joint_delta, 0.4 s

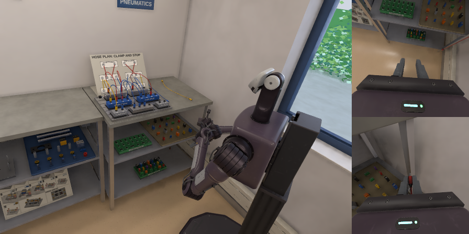R joints 6 49 -30 84 49 -65 -126, 512 -580 706, 37 -82 -44, -91 -41 0, 11. L joints 22 -4 -60 107 -50 -101 95, 379 -145 781, 56 -14 -82, -25 -97 -1, 30. Torso joints 592. Base. Camera -53 888 1612, 43 -75 -51, -82 -56 14

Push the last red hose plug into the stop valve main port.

R500501500502501498499489 L499499502501500498498500
